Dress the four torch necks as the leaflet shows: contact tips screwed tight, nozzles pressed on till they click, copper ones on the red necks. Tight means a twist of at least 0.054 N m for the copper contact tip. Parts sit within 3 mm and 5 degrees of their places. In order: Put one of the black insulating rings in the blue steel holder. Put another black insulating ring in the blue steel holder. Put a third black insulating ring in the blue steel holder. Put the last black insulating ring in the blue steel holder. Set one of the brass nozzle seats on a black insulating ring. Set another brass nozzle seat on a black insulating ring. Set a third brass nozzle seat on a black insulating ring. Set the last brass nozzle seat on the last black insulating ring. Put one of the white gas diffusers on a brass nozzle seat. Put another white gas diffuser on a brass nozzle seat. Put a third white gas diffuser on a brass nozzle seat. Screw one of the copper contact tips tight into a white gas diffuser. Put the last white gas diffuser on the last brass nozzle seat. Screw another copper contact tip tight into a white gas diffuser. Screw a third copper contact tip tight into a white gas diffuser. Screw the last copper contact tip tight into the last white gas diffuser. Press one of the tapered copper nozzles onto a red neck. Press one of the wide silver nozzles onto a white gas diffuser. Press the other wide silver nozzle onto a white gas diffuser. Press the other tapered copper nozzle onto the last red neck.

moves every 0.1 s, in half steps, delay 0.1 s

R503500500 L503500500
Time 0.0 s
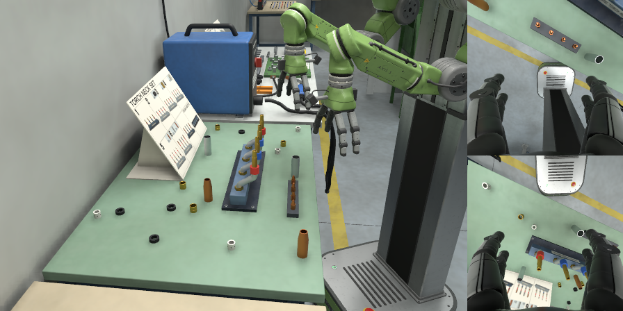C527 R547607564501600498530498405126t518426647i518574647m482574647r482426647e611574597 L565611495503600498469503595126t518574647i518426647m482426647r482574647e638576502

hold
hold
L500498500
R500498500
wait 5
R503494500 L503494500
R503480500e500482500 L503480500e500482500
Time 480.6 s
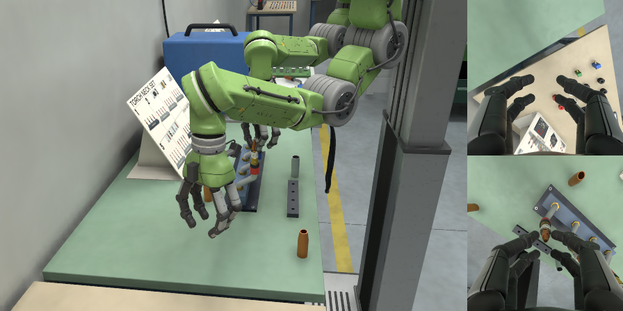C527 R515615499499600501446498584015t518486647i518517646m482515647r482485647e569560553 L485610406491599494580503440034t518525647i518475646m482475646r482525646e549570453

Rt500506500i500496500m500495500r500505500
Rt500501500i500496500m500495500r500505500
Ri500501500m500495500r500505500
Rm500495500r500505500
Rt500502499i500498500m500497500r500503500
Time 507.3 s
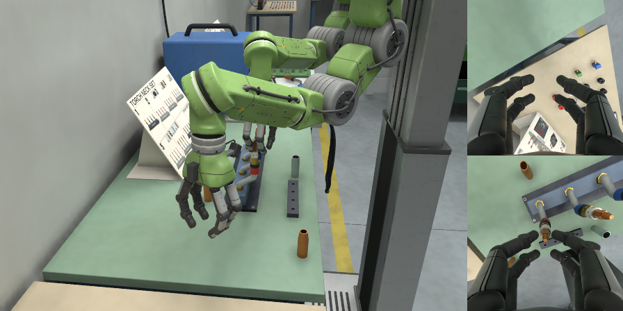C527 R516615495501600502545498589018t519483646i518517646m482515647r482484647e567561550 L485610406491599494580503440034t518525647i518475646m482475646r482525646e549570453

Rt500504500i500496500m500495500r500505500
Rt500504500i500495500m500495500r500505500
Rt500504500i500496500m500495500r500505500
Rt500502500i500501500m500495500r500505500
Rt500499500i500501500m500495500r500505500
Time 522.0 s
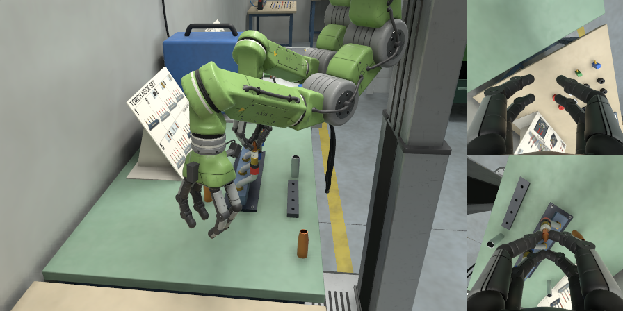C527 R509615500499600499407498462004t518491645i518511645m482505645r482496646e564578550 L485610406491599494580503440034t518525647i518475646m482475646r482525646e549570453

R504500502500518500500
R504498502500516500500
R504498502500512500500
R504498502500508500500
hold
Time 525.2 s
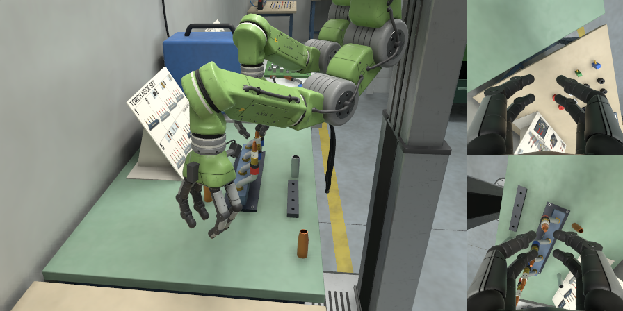C527 R508604500499600499404498472028t518478647i518522647m482522647r482478647e562568549 L485610406491599494580503440034t518525647i518475646m482475646r482525646e549570453

R448492502500468500500t500493500i500508500e467472484
R447494501500466500500e468474486
R451496503500464503500e469480487
R456498504500464503500
R458498503498464501500
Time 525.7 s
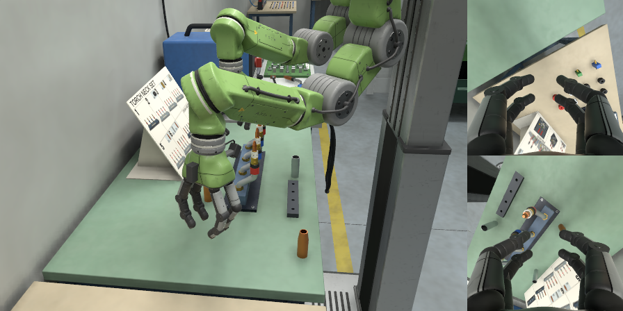C527 R494602500499600499417499444046t518469647i518531647m482531647r482469647e554561545 L485610406491599494580503440034t518525647i518475646m482475646r482525646e549570453

R458500503498464501500
R460504501498464501500
R462508502498464501500
R465514502500464503500
R466520504500464503500
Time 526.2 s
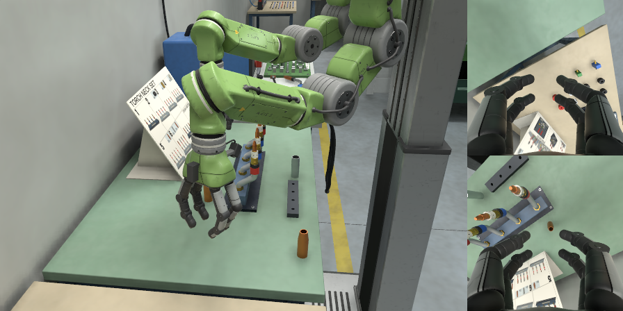C527 R483604500500600498441499419046t518469647i518531647m482531647r482469647e545559542 L485610406491599494580503440034t518525647i518475646m482475646r482525646e549570453

R471526503500464500500
R473532504500464500500
R478540503500464503500
R483546504500462503500
R488552504498462501500
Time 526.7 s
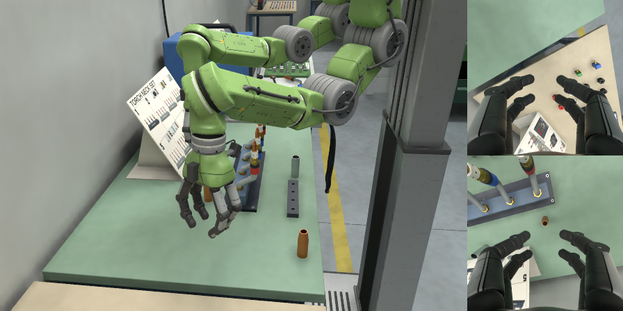C527 R475613500501600499472499404046t518469647i518531647m482531647r482469647e540560540 L485610406491599494580503440034t518525647i518475646m482475646r482525646e549570453

R491558504498466501500
R497564502500476503500
R502564503500484503500
R505558504
R502552503
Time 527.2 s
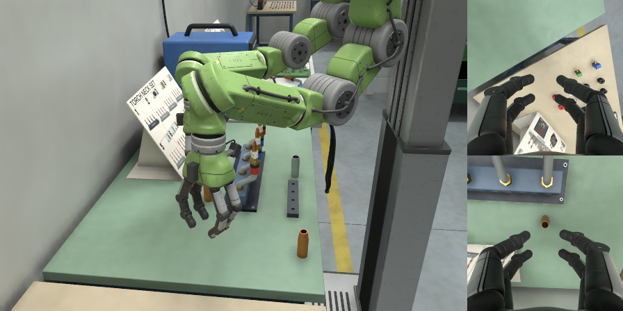C527 R473630500501600499497499400046t518469647i518531647m482531647r482469647e539564540 L485610406491599494580503440034t518525647i518475646m482475646r482525646e549570453

R502546503
R502542503
R500536500
R502532499
R502526499
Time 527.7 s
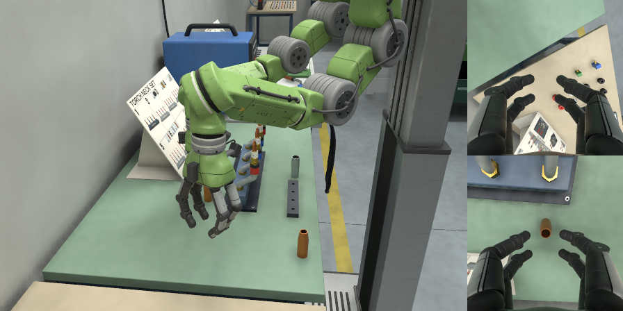C527 R473642500501600499496499400046t518469647i518531647m482531647r482469647e538566539 L485610406491599494580503440034t518525647i518475646m482475646r482525646e549570453

R503520500
R503512500
R504508502
R504504502
hold
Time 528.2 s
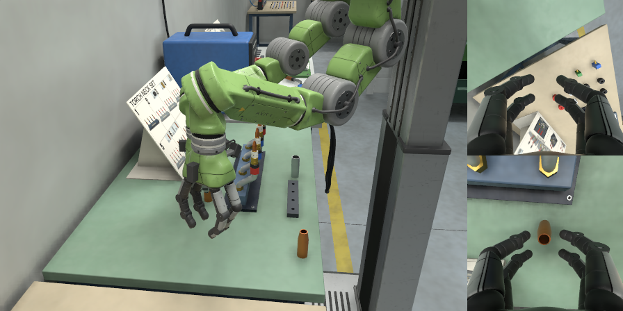C527 R473647500500600499496499400046t518469647i518531647m482531647r482469647e538567539 L485610406491599494580503440034t518525647i518475646m482475646r482525646e549570453

hold
R501502502
R501508502
R502508503
R502506503
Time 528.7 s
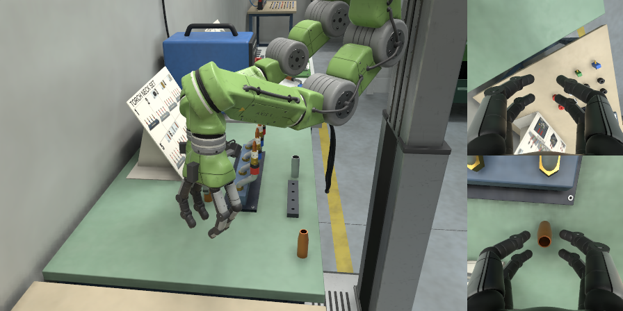C527 R473648500500600499496499400046t518469647i518531647m482531647r482469647e537567539 L485610406491599494580503440034t518525647i518475646m482475646r482525646e549570453

R504506502
R503506500
hold
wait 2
Rt500505500i500495500m500495500r500505500
hold
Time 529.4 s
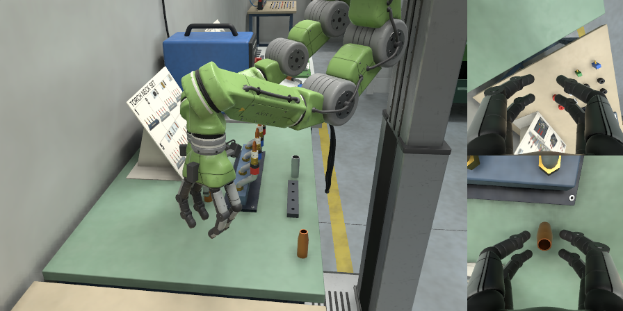C527 R473650500500600499496499400046t518469647i518531647m482531647r482469647e537567539 L485610406491599494580503440034t518525647i518475646m482475646r482525646e549570453

Rt500505500i500495500m500495500r500505500
Rt500505500i500495500m500495500r500505500
Rt500505500i500495500m500495500r500505500
Rt500505500i500495500m500495500r500505500
Rt500505500i500495500m500495500r500505500
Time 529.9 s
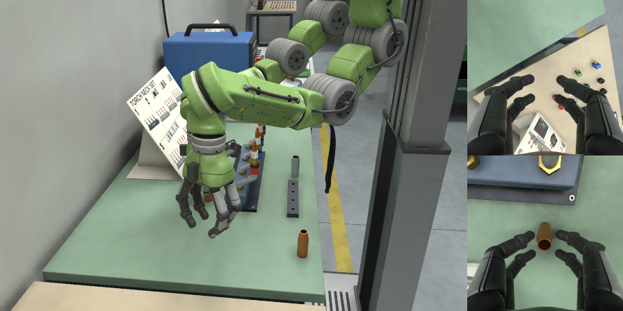C527 R473650500500600499496499400029t518478647i518523647m482523647r482477647e537567539 L485610406491599494580503440034t518525647i518475646m482475646r482525646e549570453

Rt500505500i500495500m500495500r500505500
Rt500505500i500495500m500495500r500505500
Rt500500499i500499500m500495500r500505500
Rm500495500r500505500
Rt500500499m500495500r500505500
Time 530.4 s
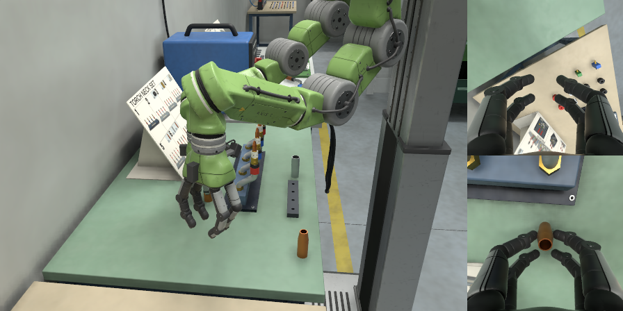C527 R473650500500600499496499400024t518481647i518520647m482516647r482484647e537567539 L485610406491599494580503440034t518525647i518475646m482475646r482525646e549570453

Rm500495500r500505500
Rt501500500m500495500r500505500
Rm500495500r500505500
Rm500495500r500505500
Rm500495500r500506500
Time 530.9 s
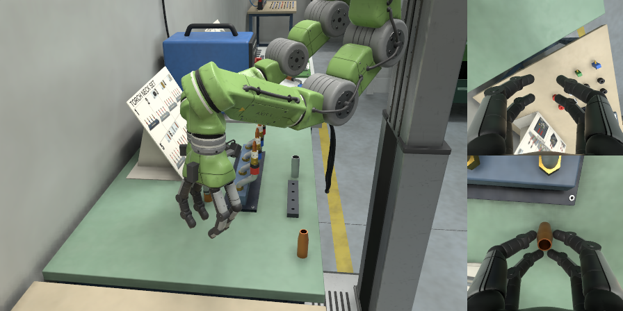C527 R473650500500600498496498400024t519480647i518520647m482509647r482491647e537567539 L485610406491599494580503440034t518525647i518475646m482475646r482525646e549570453

Rt499503499i500495498m500497498r500503498
Rt499507498i500489496m500492495r500508495
Rt500510497i500484494m500487493r500513493
Rt500510497
R501492502t500510496i500485495m500487494
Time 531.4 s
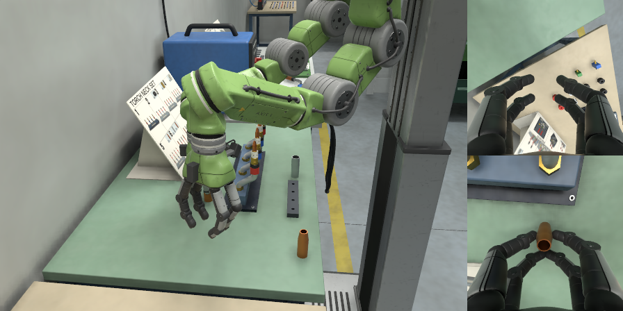C527 R473650500500600499496499400021t518481646i518518646m482506645r482494645e537567539 L485610406491599494580503440034t518525647i518475646m482475646r482525646e549570453

R501484502r500512494
R501476502
R502470503
R501462502
R501454502
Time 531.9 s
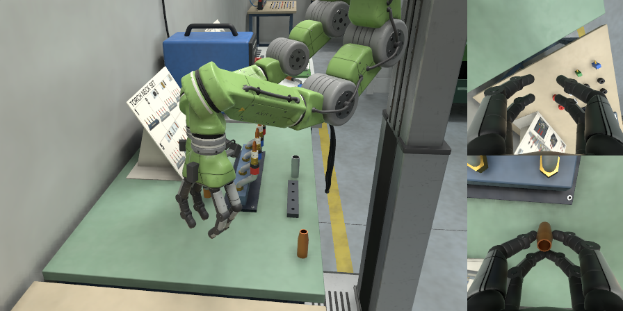C527 R473645500500600498496498400020t518482646i518518646m482506645r482495645e539567540 L485610406491599494580503440034t518525647i518475646m482475646r482525646e549570453

R500446500500498500500
R502440499500496500500
R503436498499494498500
R504434499500492497500
R507432503502490499500
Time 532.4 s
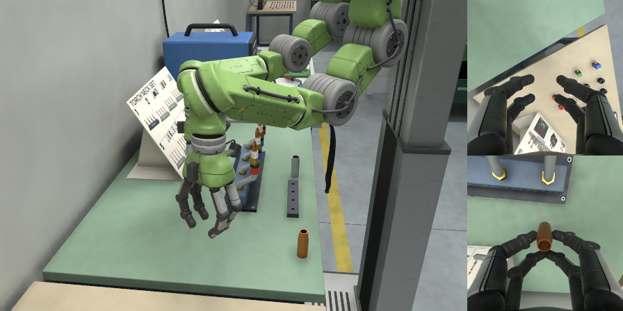C527 R473629499500600498500498400020t518482646i518518646m482506645r482495645e540564540 L485610406491599494580503440034t518525647i518475646m482475646r482525646e549570453

R505430504500490500500
R506432508502490499500
R508432511502488499500e500468503
R513436518502486499500e506470508
R518438529502486499500i499485495e512474514
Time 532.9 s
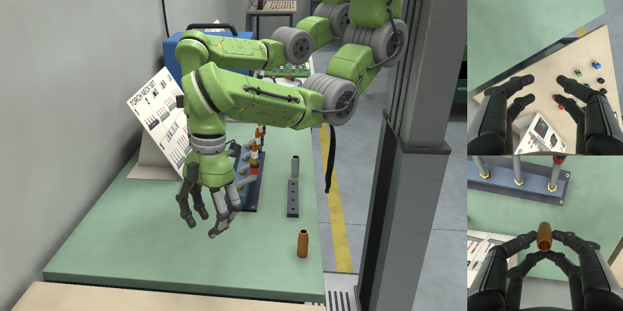C527 R474611501500600498510498401020t518482646i518518646m482506645r482495645e541557542 L485610406491599494580503440034t518525647i518475646m482475646r482525646e549570453

R526446538502486499500i499485495
R535456539500486497500i499485495
R538466544500486497500i498485495
R540476550502486499500i498485494
R540484555502486499500i498485494
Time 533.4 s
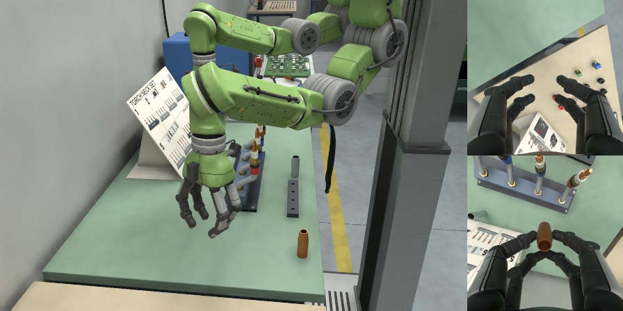C527 R482599511501600498523498403020t518481646i518518647m482506645r482495645e550554549 L485610406491599494580503440034t518525647i518475646m482475646r482525646e549570453

R542490556502486499500i498485494
R544492557502486499500i498485495
R546494556502486499500i498486495e544504528
R544496557502486499500i498486495e543514526
R544500560500488497500i498486495e542516525
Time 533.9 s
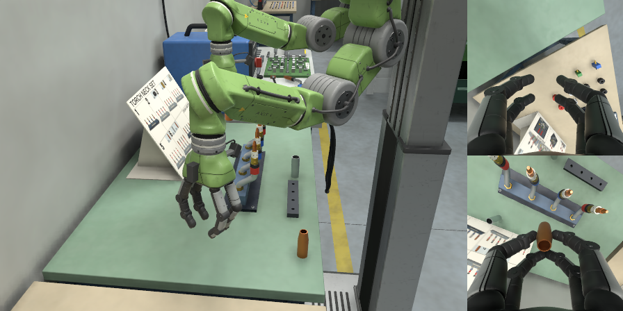C527 R493596526500600498535498406020t518481646i518518646m482506645r482495645e563556557 L485610406491599494580503440034t518525647i518475646m482475646r482525646e549570453

R544502560500488497500i498485495e543512524 Le499500498
R544502560502488499500i498485495e546510521 Le500496500
R544500560502490499500i498485495e545504520
R540500557502492499500i498485494e542500515
R538502554502494499500i497486494e538504513 Le500498500
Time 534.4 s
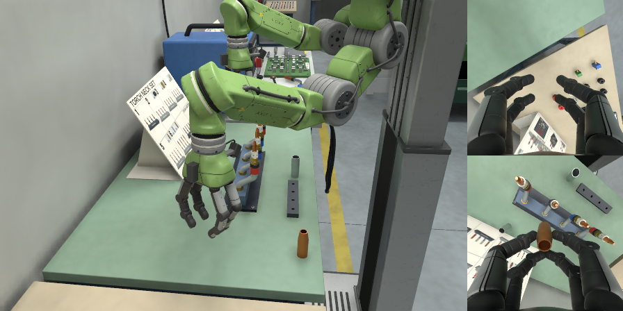C527 R504596542500600498545498411020t518481646i518518647m482506645r482495645e576559563 L485610407491599494580503440034t518525647i518475646m482475646r482525646e549570453

R539502553i497486494e538502510
R540502547i497486495e539500507
R539502541i497486495e535504505 Le500498500
R532502536i497486495e528504502
R528500534i497486495e524498500
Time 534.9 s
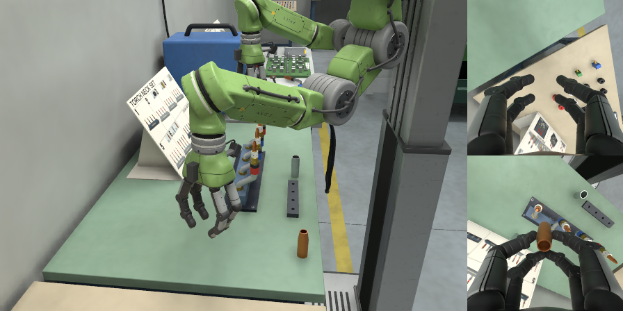C527 R513596555500600498546498411020t518481646i518518646m482506645r482495645e586560565 L485610407491599494580503440034t518525647i518475646m482475646r482525646e549570453

R523504526i497486495
R513510515i497486495
R507512507i497486495
R505508507502498499500i497486495
R506506505i497486495
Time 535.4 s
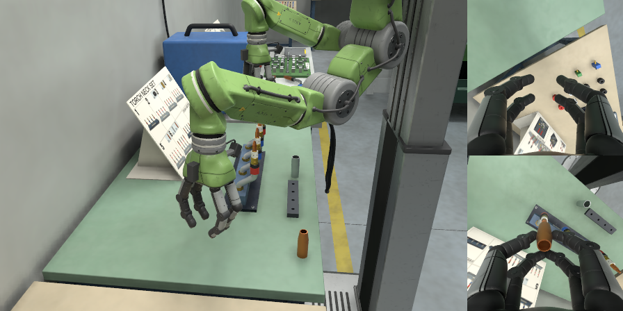C527 R517598559501600498547498412020t518481646i518518646m482506645r482495645e590561565 L485610407491599494580503440034t518525647i518475646m482475646r482525646e549570453

R505504504i497486495
R502504503i496486495
Ri496486495
Ri496486495
R503498500i496486495
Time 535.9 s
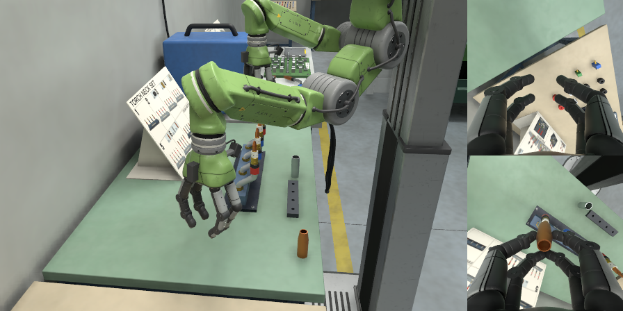C527 R517599560501600499547498412020t518481646i518518646m482506645r482495645e590561565 L485610407491599494580503440034t518525647i518475646m482475646r482525646e549570453

Ri496486495
Ri496486495
Rt501510496i496486495
Ri496486495
Ri496486495
Ri496486495
R502500499i496486495
Rt500510497i496486495
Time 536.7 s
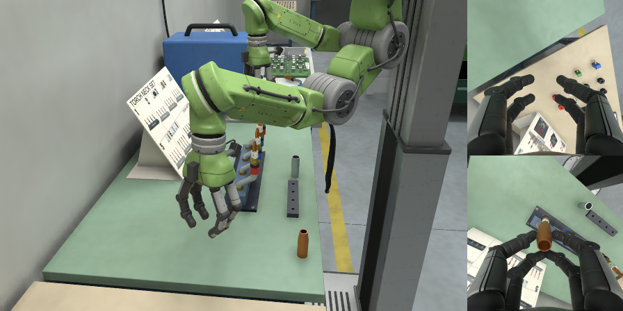C527 R517599560501600499547498412020t519482646i518518646m482506645r482495645e590561565 L485610407491599494580503440034t518525647i518475646m482475646r482525646e549570453

Ri496486495
Ri496486495
Ri496486495
Ri496486495
R502502503498500501500i496486495
R501504502i496486495
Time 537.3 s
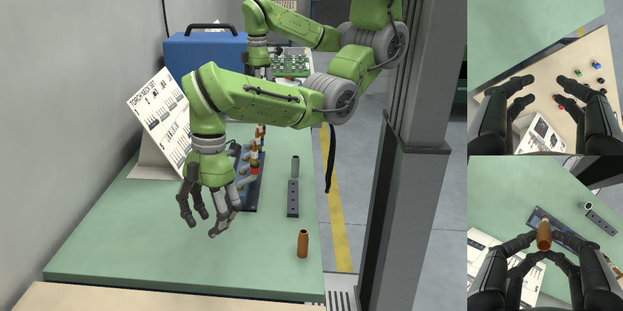C527 R517599560501600499547498412020t519481646i518518646m482506645r482495645e590562565 L485610407491599494580503440034t518525647i518475646m482475646r482525646e549570453

R503504500498500504500i496486495
R504504499i496486495
R506508501498502504500i496486495
R503508500i496486495
R501510502498500501500i496486495
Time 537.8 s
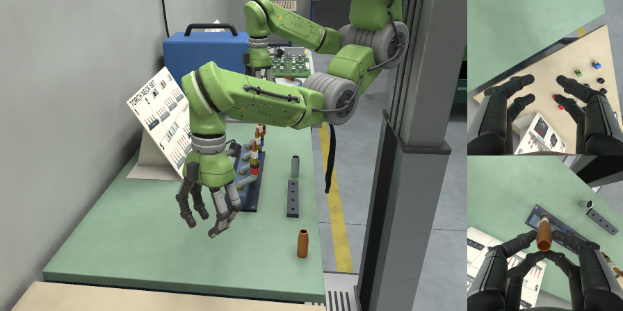C527 R517601560498600497547498412020t519481646i518518646m482506645r482495645e592565565 L485610407491599494580503440034t518525647i518475646m482475646r482525646e549570453

R501510502i496486495
R501510502i496486495
R503512500i496486495
R503512500i496486495
R504510502i496486495
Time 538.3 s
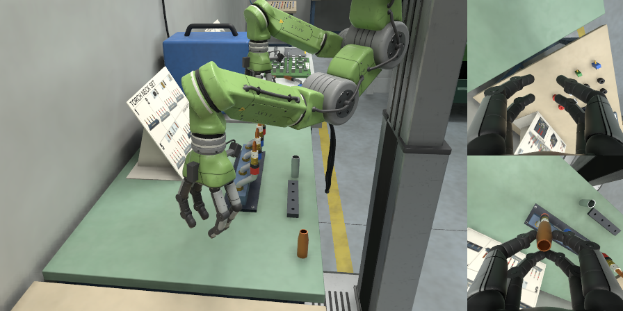C527 R517604560498600496547498412020t519481646i518518646m482506645r482495645e592567565 L485610407491599494580503440034t518525647i518475646m482475646r482525646e549570453

R502508503i496486495
R503508500i496486495
R503506500i496486495
Ri496486495
R503500500i496486495
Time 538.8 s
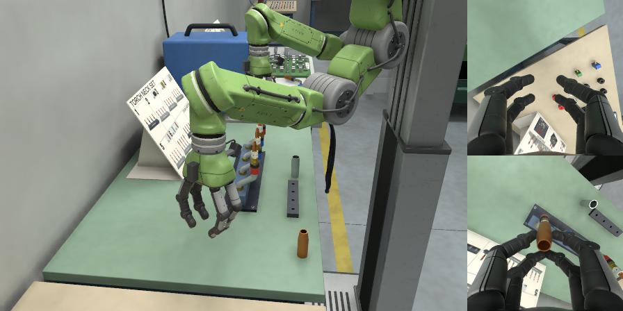C527 R517607560498600496547498412020t519481646i518518646m482506645r482495645e592568565 L485610407491599494580503440034t518525647i518475646m482475646r482525646e549570453

R503500500i496486495
Ri496486495
Ri496486495
Ri496486495
Ri496486495
Rt500511496i496486495
R503500500501500502500i497486495
R503502500i497486495
R503504500i497486495
R503504500i497486495
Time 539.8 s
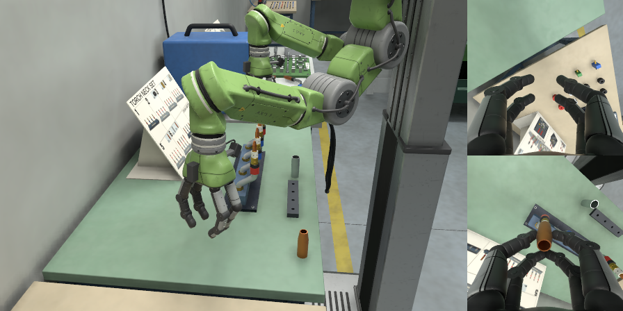C527 R518608560498600497547498412020t519482646i518518646m482506645r482495645e593568565 L485610407491599494580503440034t518525647i518475646m482475646r482525646e549570453

R503504500i497486495
R503504500501500502500i497486495
R503504500i497486495
R500506500i497486495
R500508500i497486495
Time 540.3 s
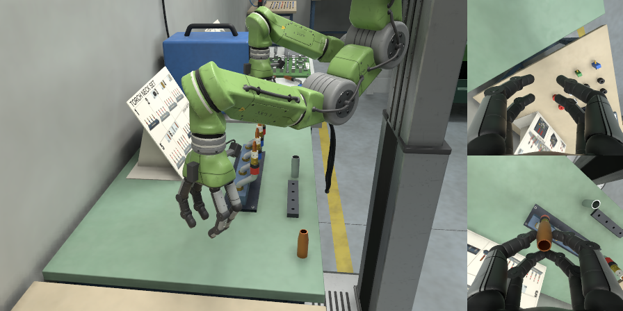C527 R517609560497600497547499412020t519482646i518518646m482506645r482495645e593570565 L485610407491599494580503440034t518525647i518475646m482475646r482525646e549570453

R503510500i497486495
R503508500i497486495
R501508502i497486495
R503508500i497486495
R503508500i497486495
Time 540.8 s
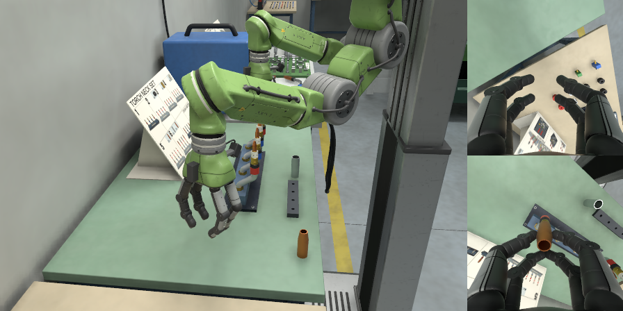C527 R517612560497600497547499412020t519482646i518518646m482506645r482495645e594571565 L485610407491599494580503440034t518525647i518475646m482475646r482525646e549570453

R503506500i497486495
R503508500i497486495
R503508500i497486495
R503508500i497486495
R501506502i497486495
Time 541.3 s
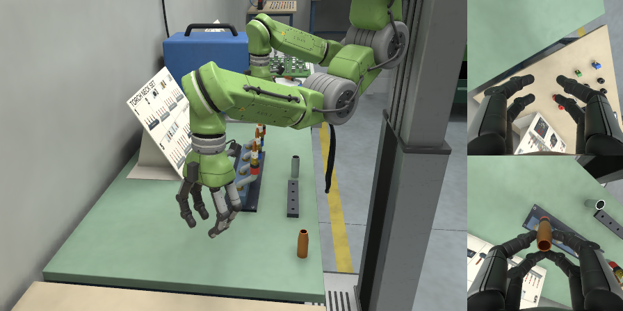C527 R518614560497600497547499412020t519482646i518518646m482506645r482495645e594572565 L485610407491599494580503440034t518525647i518475646m482475646r482525646e549570453

R503506500i497486495
R503506500i497486495
R503506500i497486495
R501506502i497486495
R501508502i497486495
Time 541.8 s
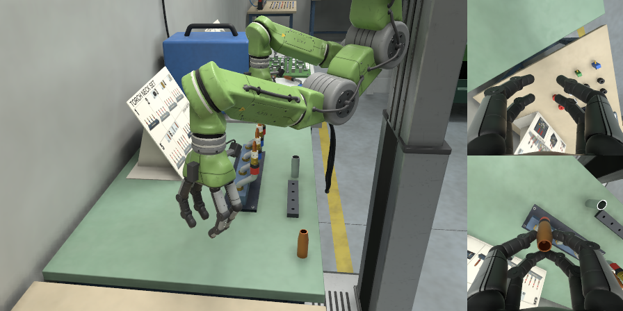C527 R517616560497600498547499412020t519482646i518518646m482506645r482495645e594572565 L485610407491599494580503440034t518525647i518475646m482475646r482525646e549570453

R501510502i497486495
R503508500i497486495
R503508500i497486495
R503510500i497486495
Ri497486495
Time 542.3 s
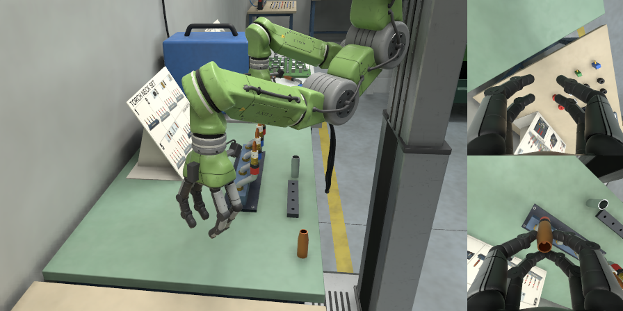C527 R517616559497600498547499412020t519482646i518518646m482506645r482495645e594573565 L485610406491599494580503440034t518525647i518475646m482475646r482525646e549570453

Ri497486496
Ri497486496
Ri497486496
Ri497486495
Rt499512495i498483494m500485492r500515492
Rt499517493i498476490m500478488r500522488
R505506504i498475489m500477487r500522487
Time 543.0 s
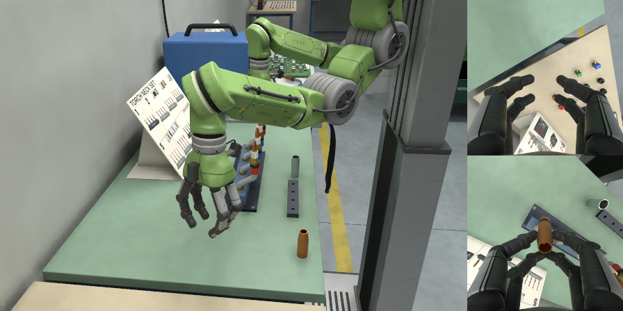C527 R517617559497600498547499412019t519483645i518518646m482506645r482495645e594573565 L485610406491599494580503440034t518525647i518475646m482475646r482525646e549570453

Rt500517493i498475489
R505506504i498475489r500522487
R505506504i498475489
Ri498475490
R505508504i498475490
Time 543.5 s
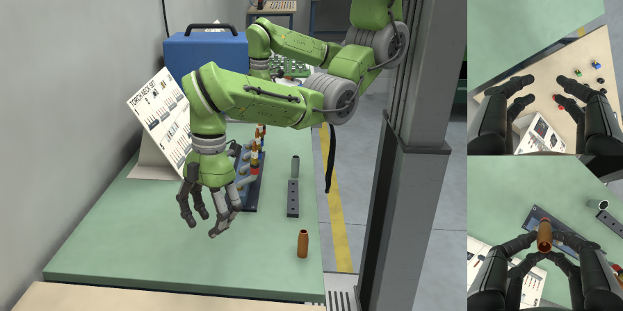C527 R518617560497600498547499412019t519483646i518518646m482505645r482495645e595573565 L485610406491599494580503440034t518525647i518475646m482475646r482525646e549570453

R507510503i498475490
R506510501i498475490
R504510502i498475490
R503512500i497475490
R503512500i497475490
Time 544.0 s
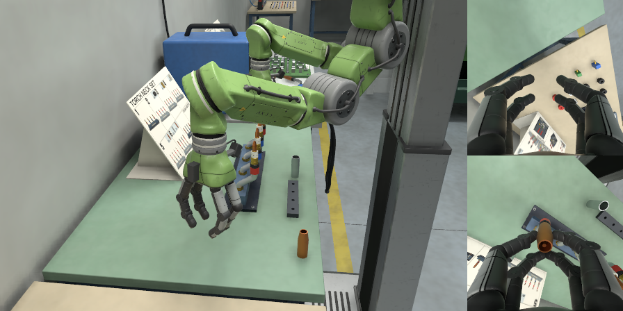C527 R518617560497600498547499412019t519483645i518518646m482505645r482495645e595573565 L485610406491599494580503440034t518525647i518475646m482475646r482525646e549570453

R503512500i497475490
R504512502i497475490
R504510502i497475490
Ri497475490
Ri497475490
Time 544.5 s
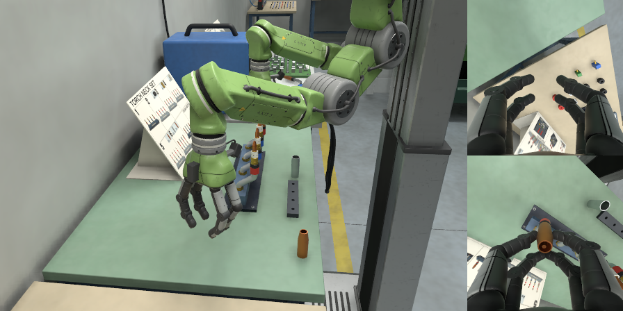C527 R518618560497600498547499412019t519483645i518518646m482505645r482495645e595573565 L485610406491599494580503440034t518525647i518475646m482475646r482525646e549570453

Ri497475490
Ri497475490
Ri497475490
Ri497475490
Ri497475490
R504508502i497475490
R504506502i497475490
R504504502i497475490
R502502503i497475490
Ri497475490
R503500500i497475489
Ri497475489
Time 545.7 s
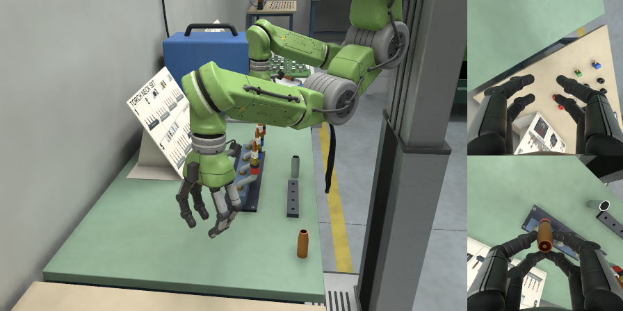C527 R518618560497600497547499412019t519483646i518518646m482505645r482495645e595573565 L485610406491599494580503440034t518525647i518475646m482475646r482525646e549570453

R501500502i497475489
R501498502i497475490
Ri497475489
Ri497475489
Ri497475489
Ri497475489
Ri497475489
Ri497475489
Ri497475489
Ri497475489
Ri497475489
Ri497475489
Ri497475489
Ri497475489
R501498502i497475489
R501496502i497475489
R502496503i497475489
